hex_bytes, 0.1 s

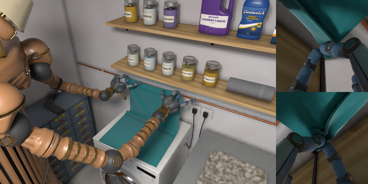R 256 819 1197, 56 0 83, 0 -100 0, 0, tips 0 -6 176, 116 0 177, -1 14 178, -124 0 174. L -112 813 1446, 56 0 83, 0 100 0, 0, tips 0 8 175, 116 0 177, 3 -10 176, -115 0 177. Camera 2014, -2 55 84, 100 3 0

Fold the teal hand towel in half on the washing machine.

800800800800800800FFF800800800800800800800800800800800800800800800800800800FFF800800800800800800800800800800800800
